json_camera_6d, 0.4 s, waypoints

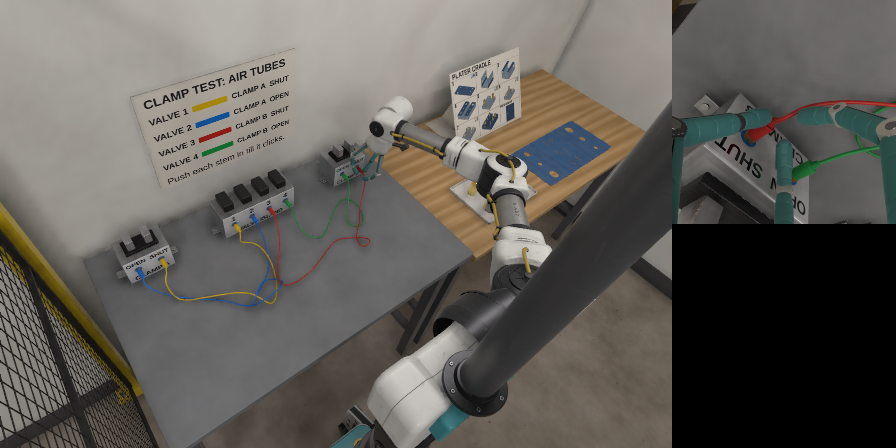R 90 -175 1481, -28 49 83, -55 62 -56, 25, tips 0 -19 200, 17 10 199, -16 9 200. Base. Camera 1955, 8 -62 -78
{"arm": {"position": [0.090, -0.175, 1.481], "rotation": [0.785, 0.612, -0.098, -0.553, 0.620, -0.556], "gripper": 0.025, "thumb": [0.000, -0.019, 0.200], "index": [0.017, 0.010, 0.199], "middle": [-0.016, 0.009, 0.200]}, "base": [0.000, 0.000, 0.000]}

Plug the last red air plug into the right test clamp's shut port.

{"arm": {"position": [0.108, -0.172, 1.452], "rotation": [0.785, 0.612, -0.098, -0.554, 0.620, -0.556], "gripper": 0.024, "thumb": [0.000, -0.019, 0.200], "index": [0.016, 0.010, 0.199], "middle": [-0.016, 0.009, 0.200]}, "base": [0.000, 0.000, 0.000]}
